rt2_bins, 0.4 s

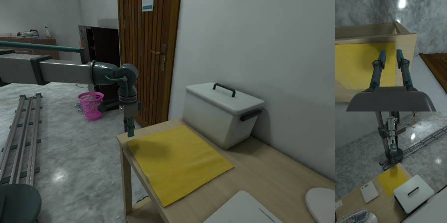R 639 -338 798, 0 0 -100, 5 100 0, 28. Camera 448 -825 1163, 54 70 -46, 81 -57 9

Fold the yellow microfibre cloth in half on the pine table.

0 130 123 102 128 128 128 181
